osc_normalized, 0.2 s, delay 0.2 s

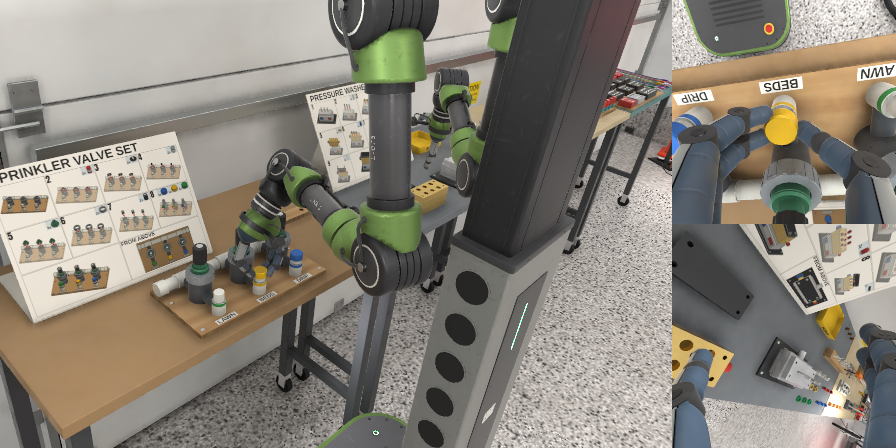R 388 -485 186, 53 -46 -71, 53 -47 71, 126, tips 0 -75 146, 12 74 147, -12 74 147. L 317 214 71, 0 -5 -100, 24 97 -5, 19, tips 0 18 145, 12 -18 146, -12 -18 146. Camera -433 893 792, 55 -67 -50, -73 -67 11

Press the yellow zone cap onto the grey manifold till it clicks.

[0.000, 0.000, 0.000, 0.000, 0.000, 0.000, -1.00, 0.000, 0.000, 0.000, 0.000, 0.000, 0.000, 0.000, 0.000, 0.000, 0.001, 0.005, -0.020, 0.000, 0.000, 0.000, 0.94, 0.000, 0.000, 0.000, 0.000, 0.000, 0.000, 0.000, 0.000, 0.000]
